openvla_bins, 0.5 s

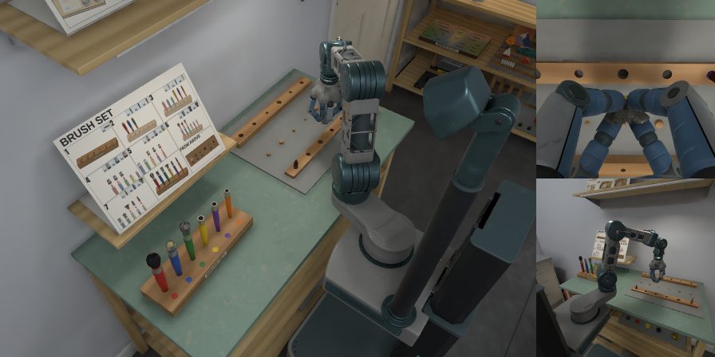R 196 -215 1542, 0 64 76, -99 11 -9, 14, tips 0 -15 156, 16 0 157, 0 18 157, -17 0 157. Base. Camera 1184, 0 -65 -76

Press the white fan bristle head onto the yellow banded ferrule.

86 161 70 128 127 127 0 128 128 128 128 128 128 128 128 128 128 128 128 128 128 128
